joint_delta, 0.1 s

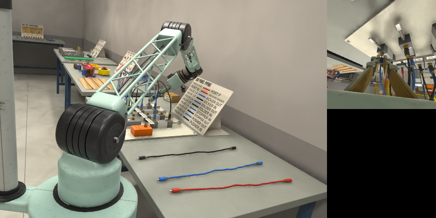R joints 20 61 57 47 75 64, 1046 -114 99, 15 70 -70, -98 21 0, 13. Torso joints 19. Base. Camera -617 -176 534, 96 -1 -29, 3 -99 13

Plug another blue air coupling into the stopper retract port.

R500502501500497498487 B500500500
